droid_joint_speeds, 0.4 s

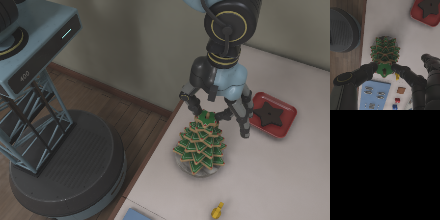R joints 3 27 5 104 -3 50 -1, 700 9 225, -1 -1 -100, 100 8 -1, 31, tips 0 -29 176, 30 95 176, 0 25 178, -30 94 176. Torso joints 505. Camera 746 -380 759, -23 54 -81, 92 39 0

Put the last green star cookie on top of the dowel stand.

[0.00, 0.00, 0.00, 0.00, 0.00, 0.00, 0.00, 0.77, 0.000, -0.022, 0.006, 0.000, 0.000, 0.000, 0.000, 0.025, 0.006, 0.000, 0.000, 0.000, 0.000]
